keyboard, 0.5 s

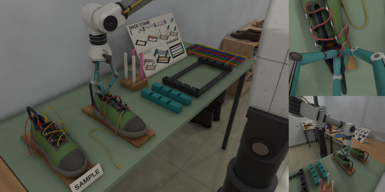R -157 481 773, 0 100 0, -100 0 -1, 0, tips 0 -5 199, 7 4 199, -6 4 198. Camera 1419, 0 54 84, 100 -1 0

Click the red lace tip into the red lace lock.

> r3 s1 z8
